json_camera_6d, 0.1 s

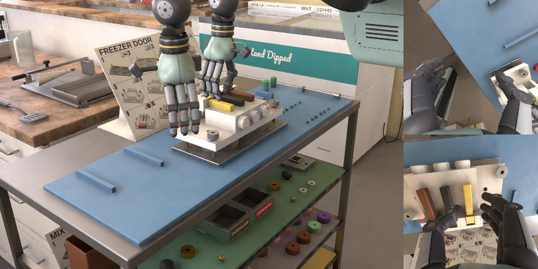R 50 -121 1204, -3 93 36, -68 25 -69, 35, tips 0 -26 147, 23 29 149, 0 26 149, -23 28 149. L -50 -38 962, 4 91 42, -24 -40 89, 98, tips 0 59 145, 23 -58 147, 0 -57 147, -23 -58 147. Base. Camera 566, -4 -91 -42
{"right": {"position": [0.050, -0.121, 1.204], "rotation": [0.737, 0.263, -0.623, -0.675, 0.250, -0.694], "gripper": 0.035, "thumb": [0.000, -0.026, 0.147], "index": [0.023, 0.029, 0.149], "middle": [0.000, 0.026, 0.149], "ring": [-0.023, 0.028, 0.149]}, "left": {"position": [-0.050, -0.038, 0.962], "rotation": [-0.971, 0.133, -0.199, -0.236, -0.401, 0.885], "gripper": 0.098, "thumb": [0.000, 0.059, 0.145], "index": [0.023, -0.058, 0.147], "middle": [0.000, -0.057, 0.147], "ring": [-0.023, -0.058, 0.147]}, "base": [0.000, 0.000, 0.000]}

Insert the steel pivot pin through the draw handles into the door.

{"right": {"position": [0.050, -0.121, 1.204], "rotation": [0.737, 0.263, -0.623, -0.675, 0.250, -0.694], "gripper": 0.112, "thumb": [0.000, -0.070, 0.147], "index": [0.023, 0.092, 0.137], "middle": [0.000, 0.067, 0.148], "ring": [-0.023, 0.097, 0.133]}, "left": {"position": [-0.050, -0.038, 0.962], "rotation": [-0.971, 0.133, -0.199, -0.236, -0.401, 0.885], "gripper": 0.099, "thumb": [0.000, 0.059, 0.145], "index": [0.023, -0.058, 0.147], "middle": [0.000, -0.058, 0.147], "ring": [-0.023, -0.058, 0.147]}, "base": [0.000, 0.000, 0.000]}
